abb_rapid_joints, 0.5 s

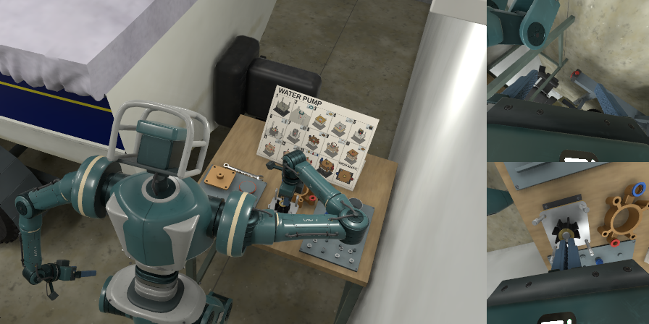R joints 80 73 -85 121 -95 88 -36, 373 -313 921, 0 -1 -100, 99 -11 0, 4. L joints 5 56 -119 61 -103 -66 -158, 82 390 557, 61 -46 -64, 18 87 -46, 110. Torso joints 387. Base. Camera -761 -391 2283, 67 15 -72, 27 -96 6
T_ROB_R: MoveAbsJ [80.1,73.4,-85.3,121.2,-95.2,87.5,-35.9], vmax, fine, tool0;
T_ROB_R: g_MoveTo 3.5;
T_ROB_L: MoveAbsJ [4.8,56.0,-119.3,61.5,-103.4,-66.3,-158.3], vmax, fine, tool0;
T_ROB_L: g_MoveTo 110.0;
Set_torso [386.7];
Set_base [0.0,0.0,0.0];

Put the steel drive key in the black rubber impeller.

T_ROB_R: MoveAbsJ [79.5,73.3,-85.6,120.8,-95.5,86.8,-36.2], vmax, fine, tool0;
T_ROB_R: g_MoveTo 18.5;
